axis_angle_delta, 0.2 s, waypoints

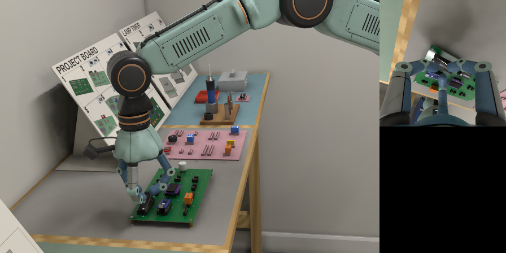R 600 221 893, 0 0 -100, -12 -99 0, 19, tips 0 -17 133, 16 9 133, -15 9 133. Camera 397 1049 1354, 11 -93 -36, -99 -9 -8

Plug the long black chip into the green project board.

position: 0.0 -0.2 -0.4; rotation: -0.61 0.59 0.53 0.1; gripper: 1.1; thumb: 0.0 0.4 0.0; index: -0.3 -0.2 0.0; middle: 0.4 -0.2 0.0
